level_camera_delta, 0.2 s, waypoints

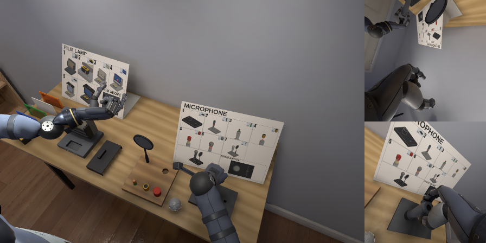R 110 834 368, 0 100 0, 56 0 83, 27, tips 15 24 124, 24 65 125, 7 66 125, -10 43 56, -22 42 51. L -228 555 566, 39 -31 87, -89 -36 27, 39, tips 16 -10 124, 15 -84 125, 6 -43 74, -10 -40 66, -22 -40 59. Camera 1776, 1 78 62, 100 -1 0

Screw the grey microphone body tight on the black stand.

R500500499499555499485t502526492i498486495m499486494r500500500l500500500 L500500500500500500499t500500500i500500500m500500500r500500500l500500500
